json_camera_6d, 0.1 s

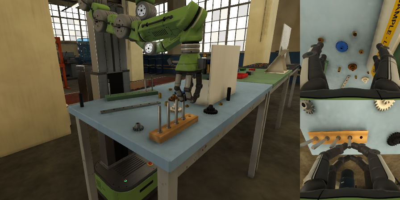R 133 -6 570, 2 96 27, 70 -21 69, 4, tips 18 -11 146, 18 10 147, -18 5 146, -18 -6 145. L 261 -190 1053, 3 96 27, 72 17 -68, 126, tips 18 74 147, 18 -74 147, -18 -74 147, -18 74 147. Base. Camera 1118, -3 -96 -27
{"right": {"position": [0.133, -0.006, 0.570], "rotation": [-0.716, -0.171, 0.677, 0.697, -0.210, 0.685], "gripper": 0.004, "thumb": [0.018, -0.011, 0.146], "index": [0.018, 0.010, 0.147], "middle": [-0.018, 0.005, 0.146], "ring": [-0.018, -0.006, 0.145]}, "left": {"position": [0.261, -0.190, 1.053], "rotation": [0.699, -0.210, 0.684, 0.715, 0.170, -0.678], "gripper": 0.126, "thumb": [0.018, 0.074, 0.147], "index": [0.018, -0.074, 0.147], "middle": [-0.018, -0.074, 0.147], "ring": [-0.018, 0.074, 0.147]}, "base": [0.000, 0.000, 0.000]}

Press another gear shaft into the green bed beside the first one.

{"right": {"position": [0.133, -0.016, 0.567], "rotation": [-0.716, -0.170, 0.677, 0.697, -0.209, 0.686], "gripper": 0.000, "thumb": [0.018, -0.005, 0.143], "index": [0.018, 0.000, 0.143], "middle": [-0.018, -0.001, 0.142], "ring": [-0.018, 0.001, 0.142]}, "left": {"position": [0.261, -0.190, 1.053], "rotation": [0.699, -0.210, 0.684, 0.715, 0.171, -0.678], "gripper": 0.126, "thumb": [0.018, 0.074, 0.147], "index": [0.018, -0.074, 0.147], "middle": [-0.018, -0.074, 0.147], "ring": [-0.018, 0.074, 0.147]}, "base": [0.000, 0.000, 0.000]}
